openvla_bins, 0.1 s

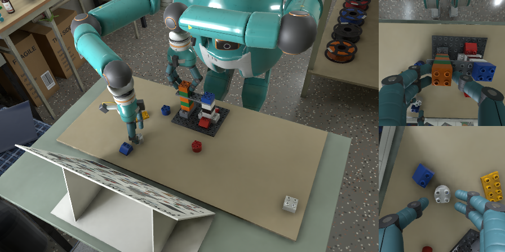R -165 21 980, 8 66 75, -6 -75 66, 43, tips 0 -31 145, 12 30 146, -12 29 146. L -14 -130 986, 7 66 75, 87 32 -37, 31, tips 0 25 145, 12 -24 146, -12 -24 146. Base. Camera 784, -8 -66 -75

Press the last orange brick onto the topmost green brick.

128 128 128 128 128 128 87 128 128 128 128 128 128 128 128 128 128 126 126 128 128 128 83 128 129 128 128 127 128 128 127 128 128 128 128
